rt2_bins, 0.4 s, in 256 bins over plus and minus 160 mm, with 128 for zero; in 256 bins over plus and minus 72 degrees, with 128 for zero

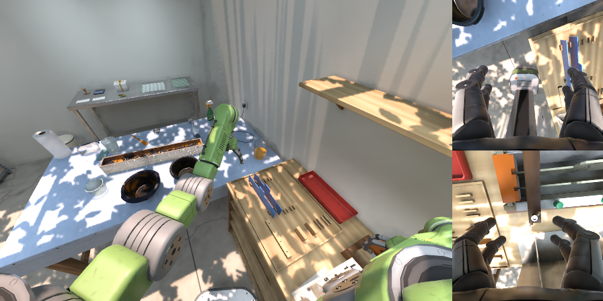R 208 -580 173, 0 0 -100, -96 -29 0, 93, tips 19 -60 147, 18 50 147, -18 50 147, -18 -49 147. L 635 -38 286, 0 0 -100, 0 -100 0, 126, tips 18 74 147, 18 -74 147, -18 -74 147, -18 74 147. Base. Camera 117 -8 838, 73 -4 -68, -6 -100 0

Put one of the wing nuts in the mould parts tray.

0 122 118 128 128 128 100 130 128 140 128 128 116 128 128 116 128 128 139 128 128 128 128 128 128 128 0 128 128 128 128 128 128 128 128 128 128 128 128 128 128 128
